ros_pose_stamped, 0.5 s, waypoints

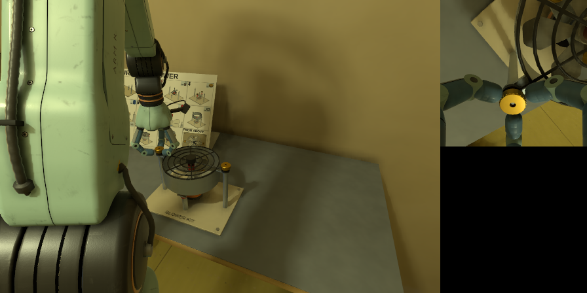R 359 199 141, 0 0 -100, -92 -40 0, 27, tips 0 -21 132, 18 11 133, -19 11 132. Base. Camera -113 -190 526, 78 34 -53, 39 -92 0
pose: {position: {x: 0.3593, y: 0.1992, z: 0.1406}, orientation: {x: -0.836, y: 0.548, z: 0.002, w: 0.000}}
gripper: {position: 0.0270}
thumb: {thumb_x: 0.0000, thumb_y: -0.0211, thumb_z: 0.1324}
index: {index_x: 0.0182, index_y: 0.0108, index_z: 0.1326}
middle: {middle_x: -0.0191, middle_y: 0.0112, middle_z: 0.1324}
base: {forward: 0.0000, left: 0.0000, turn_left: 0.000}

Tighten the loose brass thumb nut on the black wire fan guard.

pose: {position: {x: 0.3592, y: 0.1992, z: 0.1406}, orientation: {x: -0.743, y: 0.670, z: 0.000, w: -0.003}}
gripper: {position: 0.0110}
thumb: {thumb_x: 0.0000, thumb_y: -0.0142, thumb_z: 0.1287}
index: {index_x: 0.0062, index_y: 0.0033, index_z: 0.1260}
middle: {middle_x: -0.0081, middle_y: 0.0042, middle_z: 0.1265}
base: {forward: 0.0001, left: 0.0000, turn_left: 0.000}
